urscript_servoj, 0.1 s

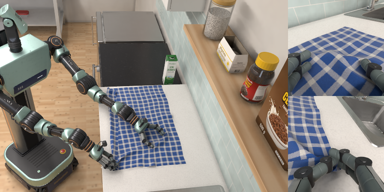R joints 51 -13 58 2 -51 57, 832 -65 940, 82 24 -51, 45 -84 32, 0, tips 0 -3 145, 12 -4 145, -12 7 148. L joints 59 -3 34 -20 -24 103, 898 222 927, 94 8 -34, 5 -99 -10, 87, tips 0 53 145, 12 -52 147, -12 -52 147. Torso joints 614. Camera 1348 -702 2194, -38 62 -68, 80 59 9
servoj([0.8829, -0.2270, 1.0101, 0.0264, -0.8820, 0.9956]) # right
rq_move(255) # right
set_thumb([0.000, -0.003, 0.145]) # right
set_index([0.012, -0.004, 0.145]) # right
set_middle([-0.012, 0.007, 0.148]) # right
servoj([1.0251, -0.0598, 0.5994, -0.3531, -0.4231, 1.8033]) # left
rq_move(78) # left
set_thumb([0.000, 0.053, 0.145]) # left
set_index([0.012, -0.052, 0.147]) # left
set_middle([-0.012, -0.052, 0.147]) # left
set_torso([0.614])

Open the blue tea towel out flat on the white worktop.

servoj([0.8681, -0.2233, 0.9851, 0.0327, -0.8424, 0.9874]) # right
set_thumb([0.000, 0.027, 0.124]) # right
set_index([0.012, -0.024, 0.132]) # right
set_middle([-0.012, -0.022, 0.131]) # right
servoj([1.0239, -0.0608, 0.5927, -0.3624, -0.4150, 1.8096]) # left
rq_move(79) # left
set_thumb([0.000, 0.053, 0.146]) # left
set_torso([0.629])
